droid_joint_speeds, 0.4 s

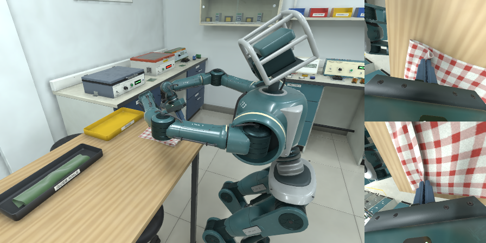R joints 97 22 -101 69 -60 103 -41, 466 -121 29, -47 1 -88, 88 -1 -47, 2. L joints 91 12 -91 60 114 -106 -38, 474 55 28, -47 -3 -88, 88 -1 -47, 2. Torso joints 256. Base. Camera 11 843 578, 38 -80 -46, -90 -43 0

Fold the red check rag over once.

[0.00, -0.03, -0.01, -0.05, 0.00, 0.03, -0.01, 0.86, 0.02, -0.02, -0.04, -0.05, 0.04, 0.00, -0.03, 0.85, -0.002, 0.000, 0.000, 0.000]
